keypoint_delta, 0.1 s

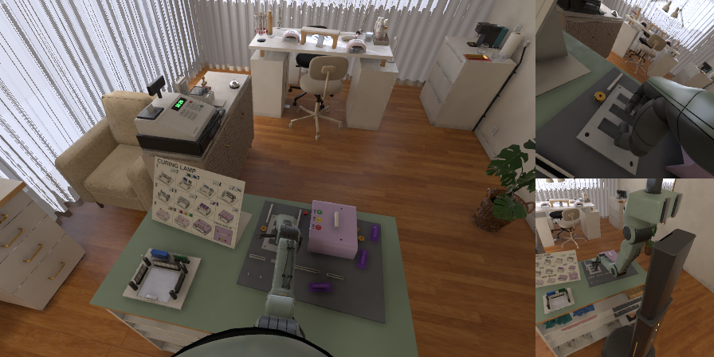R 49 962 593, -9 99 6, 18 -5 98, 10, tips 22 36 129, 23 77 130, 8 52 90, -13 48 80. Base. Camera 990, 0 72 70, 100 0 0

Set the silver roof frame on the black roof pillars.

R500512500499500495501500504t500500500i500500500m500500500r500500500 B500500500
